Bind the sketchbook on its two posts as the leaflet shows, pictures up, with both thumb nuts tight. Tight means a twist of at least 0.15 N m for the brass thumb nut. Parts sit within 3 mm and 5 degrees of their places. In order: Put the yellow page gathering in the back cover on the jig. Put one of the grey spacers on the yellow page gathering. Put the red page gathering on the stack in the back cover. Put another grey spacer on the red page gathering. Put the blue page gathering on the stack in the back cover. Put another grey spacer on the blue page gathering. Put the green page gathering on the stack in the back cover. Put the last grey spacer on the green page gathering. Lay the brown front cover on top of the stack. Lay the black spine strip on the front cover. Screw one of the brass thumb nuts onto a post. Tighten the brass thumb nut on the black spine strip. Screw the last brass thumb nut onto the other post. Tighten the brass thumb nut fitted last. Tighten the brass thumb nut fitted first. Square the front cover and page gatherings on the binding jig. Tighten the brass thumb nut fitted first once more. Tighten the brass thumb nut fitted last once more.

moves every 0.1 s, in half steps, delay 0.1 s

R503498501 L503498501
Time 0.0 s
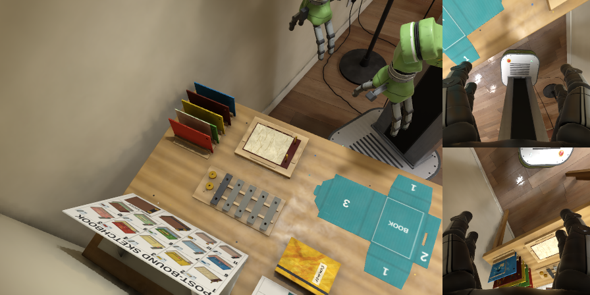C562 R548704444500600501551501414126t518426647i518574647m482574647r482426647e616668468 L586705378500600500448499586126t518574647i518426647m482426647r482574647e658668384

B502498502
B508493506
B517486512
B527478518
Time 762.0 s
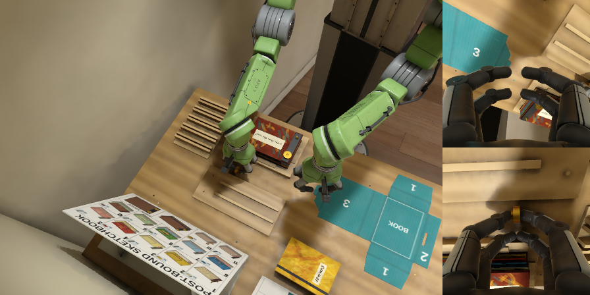C562 R490754363501600500413501550008t518488646i518512646m482508645r482492645e519676432 L541728333500600499400500506012t518514631i518486631m482486631r482514631e596681385

R501502502
hold
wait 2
R501500502
hold
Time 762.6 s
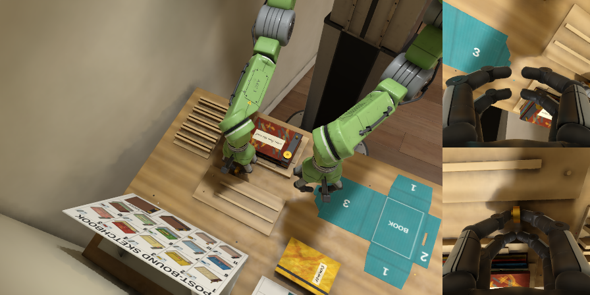C562 R490754363501600500413501550008t518488646i518512646m482508645r482492645e519676432 L541728333500600499400500506012t518514631i518486631m482486631r482514631e596681385

hold
hold
R501502502
hold
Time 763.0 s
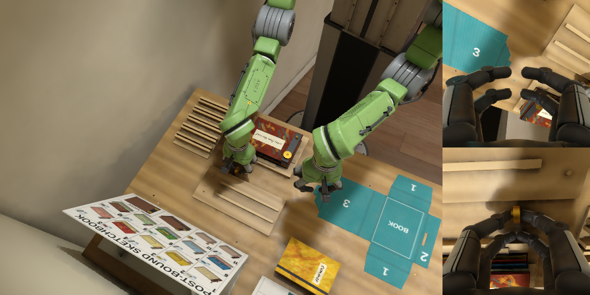C562 R490754363501600500413501550008t518488646i518512646m482508645r482492645e519676432 L541728333500600499400500506012t518514631i518486631m482486631r482514631e596681385

R501502502
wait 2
Rt500502499i500497498
R499498503t500501500i500499500
Rt500499500i500501500m500501500r500499500
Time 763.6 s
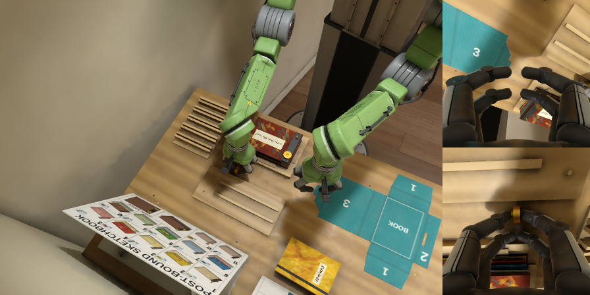C562 R490755363500600500413501550008t518488646i518512646m482508645r482492645e519676432 L541728333500600499400500506012t518514631i518486631m482486631r482514631e596681385

Rt500499500i500501500m500502500r500498500
Rt500498500i500502500m500503500r500497500
Rt500497500i500503500m500503500r500497500
Rt500494500i500506500m500507501r500493501
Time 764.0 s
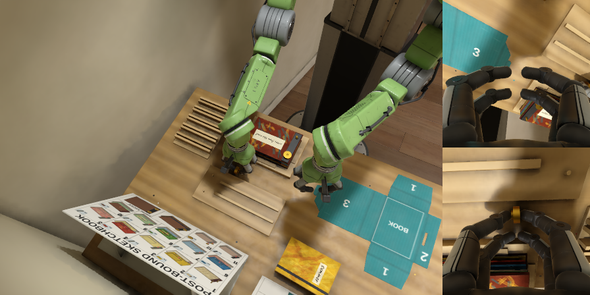C562 R489755363501600500413501549012t518486647i518514646m482510645r482490645e519676432 L541728333500600499400500506012t518514631i518486631m482486631r482514631e596681385

Rt500489500i500511500m500513501r500487501
R504494498m500513501r500488501
R506488498t500495500m500509501r500491501
R507486497
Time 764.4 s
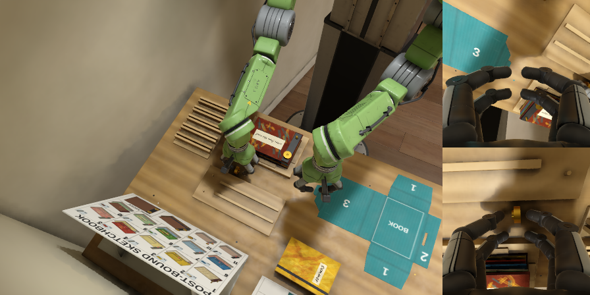C562 R490754363501600500413501550032t518475647i518523646m482522646r482478646e519676432 L541728333500600499400500506012t518514631i518486631m482486631r482514631e596681385

R510488498m500502501
R509492496i500501500
R509496496
R509498496r500499500
